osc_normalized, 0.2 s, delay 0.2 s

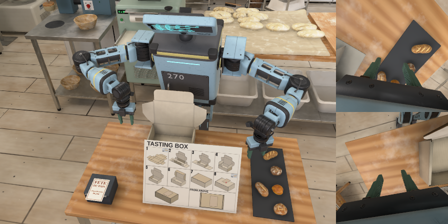R 353 -268 131, 0 0 -100, -10 100 0, 50. L 418 416 118, -10 -1 -100, -47 88 4, 60. Base. Camera 1398 291 1164, -73 -23 -64, -26 96 -4

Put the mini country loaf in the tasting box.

[-0.003, 0.002, 0.002, 0.000, 0.000, 0.000, 0.09, 0.248, 0.057, -0.070, 0.005, -0.041, 0.078, -0.09, 0.000, 0.000, 0.000]
